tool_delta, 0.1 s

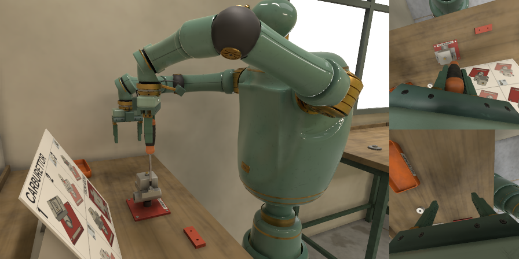R -255 287 1007, -1 100 0, 90 0 43, 80. L -122 201 729, 0 100 0, -1 0 -100, 29. Base. Camera 444, 1 23 97, 100 -3 0

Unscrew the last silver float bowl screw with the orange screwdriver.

R500500500 L499500501499500555471 B500500500
